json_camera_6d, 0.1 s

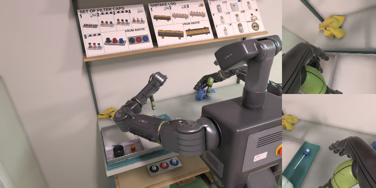R 351 -16 1043, -46 86 21, -30 -37 88, 96, tips 15 -10 124, 21 103 125, 4 104 125, -12 104 122, -27 101 104. L 35 76 1102, 9 91 41, 82 16 -54, 52, tips 15 -1 125, 15 -92 126, 6 -44 74, -10 -40 66, -21 -39 59. Base. Camera 699, -9 -91 -41
{"right": {"position": [0.351, -0.016, 1.043], "rotation": [-0.836, -0.345, -0.426, -0.297, -0.369, 0.881], "gripper": 0.096, "thumb": [0.015, -0.010, 0.124], "index": [0.021, 0.103, 0.125], "middle": [0.004, 0.104, 0.125], "ring": [-0.012, 0.104, 0.122], "little": [-0.027, 0.101, 0.104]}, "left": {"position": [0.035, 0.076, 1.102], "rotation": [0.562, -0.381, 0.734, 0.822, 0.164, -0.545], "gripper": 0.052, "thumb": [0.015, -0.001, 0.125], "index": [0.015, -0.092, 0.126], "middle": [0.006, -0.044, 0.074], "ring": [-0.010, -0.040, 0.066], "little": [-0.021, -0.039, 0.059]}, "base": [0.000, 0.000, 0.000]}

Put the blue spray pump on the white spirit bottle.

{"right": {"position": [0.341, 0.015, 1.037], "rotation": [-0.759, -0.470, -0.450, -0.296, -0.367, 0.882], "gripper": 0.096, "thumb": [0.015, -0.009, 0.124], "index": [0.021, 0.103, 0.125], "middle": [0.004, 0.102, 0.125], "ring": [-0.012, 0.104, 0.122], "little": [-0.028, 0.102, 0.104]}, "left": {"position": [0.056, 0.081, 1.120], "rotation": [0.419, -0.402, 0.814, 0.904, 0.098, -0.416], "gripper": 0.052, "thumb": [0.015, -0.002, 0.124], "index": [0.015, -0.091, 0.125], "middle": [0.006, -0.044, 0.074], "ring": [-0.010, -0.040, 0.066], "little": [-0.021, -0.039, 0.059]}, "base": [0.000, 0.000, 0.000]}
